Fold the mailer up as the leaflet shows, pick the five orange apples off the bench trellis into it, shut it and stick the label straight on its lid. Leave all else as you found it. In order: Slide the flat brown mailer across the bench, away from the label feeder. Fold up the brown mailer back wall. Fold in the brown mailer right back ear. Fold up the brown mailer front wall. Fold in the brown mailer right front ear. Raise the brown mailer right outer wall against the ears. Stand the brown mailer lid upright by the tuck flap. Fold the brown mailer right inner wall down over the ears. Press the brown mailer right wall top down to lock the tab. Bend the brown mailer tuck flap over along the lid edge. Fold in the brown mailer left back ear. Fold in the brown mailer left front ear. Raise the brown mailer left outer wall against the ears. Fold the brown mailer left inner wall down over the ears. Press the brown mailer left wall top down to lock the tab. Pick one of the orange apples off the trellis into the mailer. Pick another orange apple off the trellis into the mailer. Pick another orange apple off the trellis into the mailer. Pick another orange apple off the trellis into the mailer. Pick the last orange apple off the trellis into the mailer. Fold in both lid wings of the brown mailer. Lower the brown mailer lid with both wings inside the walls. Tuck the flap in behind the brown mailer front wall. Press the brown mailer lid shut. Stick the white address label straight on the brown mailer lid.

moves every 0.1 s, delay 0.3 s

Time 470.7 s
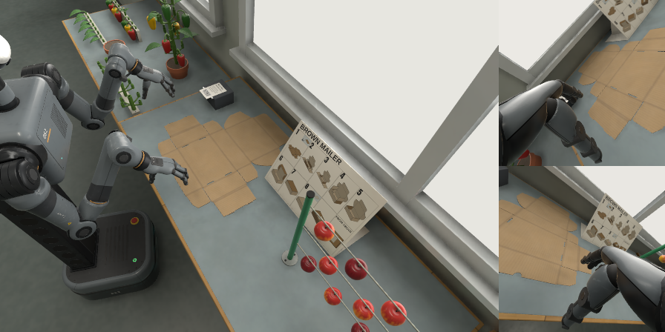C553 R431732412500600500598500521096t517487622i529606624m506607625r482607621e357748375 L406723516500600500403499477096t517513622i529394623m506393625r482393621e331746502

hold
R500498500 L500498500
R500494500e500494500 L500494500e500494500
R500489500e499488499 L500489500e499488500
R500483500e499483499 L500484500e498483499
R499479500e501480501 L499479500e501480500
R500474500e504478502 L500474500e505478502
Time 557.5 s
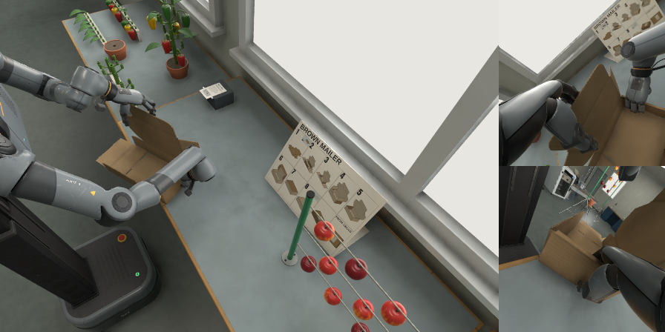C553 R436766426491599506417489554003t517545620i525564624m506565623r486566620e416679353 L406698454500600500413500450076t517499624i528407625m506407624r483407621e315689485

hold
hold
R499500498500502500500 L501500499500502500500
R498500495500504500500 L502500498500504500500
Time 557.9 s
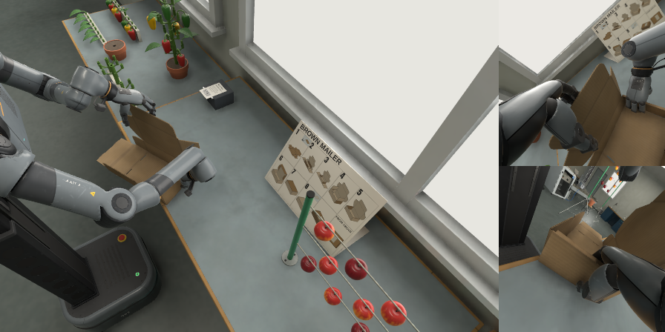C553 R436766426491599506417489554003t517544620i525564624m506564623r486565620e416679352 L406698454500600500413500450076t517499624i528407625m506407624r483407621e315689485

R497500491500506500500m500489495r500496499e499500482 L504500498500506500500
R496500489500508500500e498500478 L505499498500508500500
R496500488500510500500e495501476 L505499497500509500500
R496500488500510500500e494501475 L505500497500509500500
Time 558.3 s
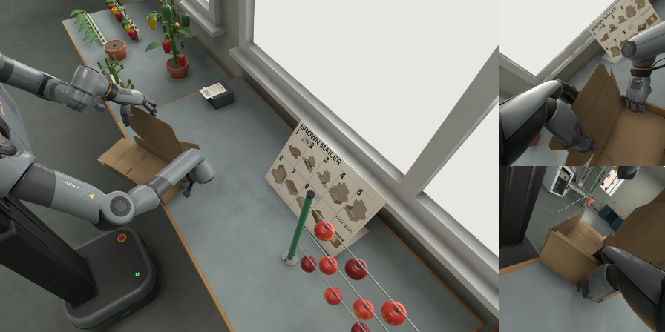C553 R435766424491599506420490558003t517544620i525563624m506564623r486566620e415679348 L407698454500600500411500455075t517499624i528407625m506407624r483407621e315689485

R495500488500510500500 L506500497500510500500
R494500488501510500500 L506500496499510500500
R494500488501510500500 L505500496499509500500
R494500488500510500500 L505500496500509500500
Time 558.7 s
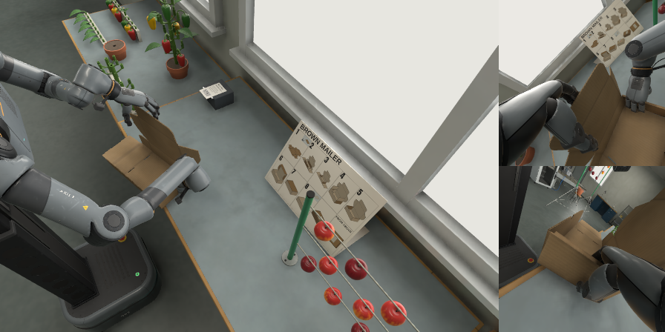C553 R434766418493600507429490570003t517544621i525563624m506564623r486566620e413680337 L409698452500600500405500469075t517499624i528408625m506407624r483407621e316688487

R494500489500509500500t504524488m500488494r500495498 L505500496500509499500
R494500491500508500500 L505500497500508499500
R496500494500507500500 L503500498500506500500
R498500496501505500500 L502500498500505500500
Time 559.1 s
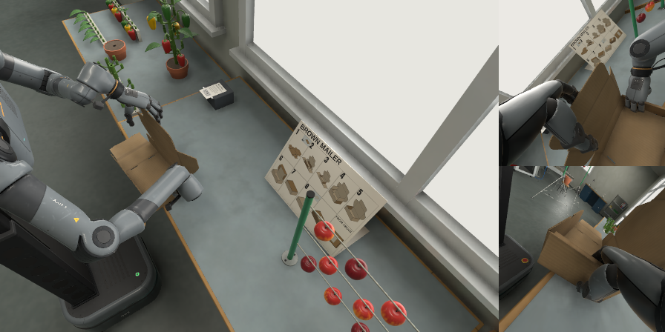C553 R431766413494600508440490579003t517544621i525563624m506564623r486565620e409680327 L412698450500600500402500482075t517499624i528408625m506407624r483407621e316686489

R498500498
hold
hold
hold
